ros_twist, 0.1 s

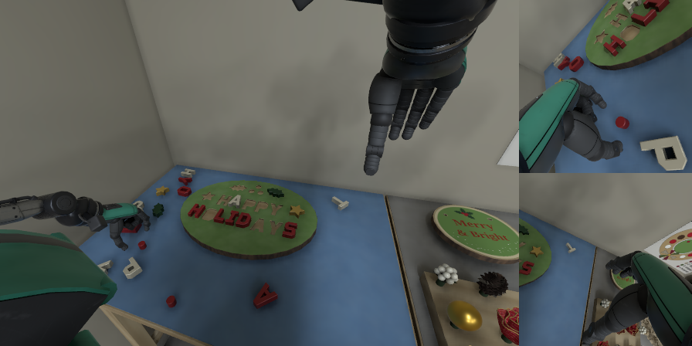R 425 67 381, 0 0 -100, 100 0 0, 96, tips 15 -12 123, 21 106 124, 4 106 125, -13 107 122, -28 104 102. L 267 595 44, 0 0 -100, -99 -11 0, 37, tips 15 -10 125, 15 -83 125, 7 -43 74, -10 -40 66, -21 -39 60. Base. Head 33 29. Camera 112 50 521, 69 48 -55, 55 -84 -4

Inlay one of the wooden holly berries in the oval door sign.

right_twist: {linear: {x: 0.000, y: 0.000, z: 0.000}, angular: {x: 0.00, y: 0.00, z: 0.00}}
right_gripper: {position: 0.096}
right_thumb: {thumb_x: 0.000, thumb_y: 0.000, thumb_z: 0.000}
right_index: {index_x: 0.000, index_y: 0.000, index_z: 0.000}
right_middle: {middle_x: 0.000, middle_y: 0.000, middle_z: 0.000}
right_ring: {ring_x: 0.000, ring_y: 0.000, ring_z: 0.000}
right_little: {little_x: 0.000, little_y: 0.000, little_z: 0.000}
left_twist: {linear: {x: -0.005, y: -0.009, z: -0.048}, angular: {x: 0.00, y: 0.00, z: 0.00}}
left_gripper: {position: 0.023}
left_thumb: {thumb_x: -0.001, thumb_y: -0.041, thumb_z: 0.000}
left_index: {index_x: 0.000, index_y: 0.036, index_z: 0.000}
left_middle: {middle_x: 0.000, middle_y: 0.000, middle_z: 0.000}
left_ring: {ring_x: 0.000, ring_y: 0.000, ring_z: 0.000}
left_little: {little_x: 0.000, little_y: 0.000, little_z: 0.000}
cmd_vel: {linear: {x: 0.000, y: 0.000}, angular: {z: 0.00}}
head: {pan: 0.00, tilt: 0.00}
